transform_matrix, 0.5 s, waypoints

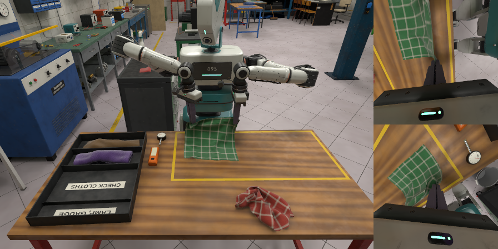R 320 -103 944, -1 11 -99, -74 -67 -7, 2. L 326 109 940, -3 0 -100, -100 0 3, 2. Base. Camera 1299 -106 1535, -85 -2 -53, -1 100 -2
right matrix: 0.669 -0.743 -0.007 0.320 -0.738 -0.666 0.109 -0.103 -0.086 -0.067 -0.994 0.944; gripper: 0.002
left matrix: 0.002 -1.000 -0.030 0.326 -1.000 -0.001 -0.003 0.109 0.003 0.030 -1.000 0.940; gripper: 0.002
base: 0.000 0.000 0.000

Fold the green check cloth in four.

right matrix: 0.664 -0.746 -0.043 0.309 -0.740 -0.664 0.107 -0.103 -0.108 -0.039 -0.993 0.938; gripper: 0.003
left matrix: 0.003 -0.997 -0.075 0.315 -1.000 -0.003 0.001 0.110 -0.001 0.075 -0.997 0.934; gripper: 0.000
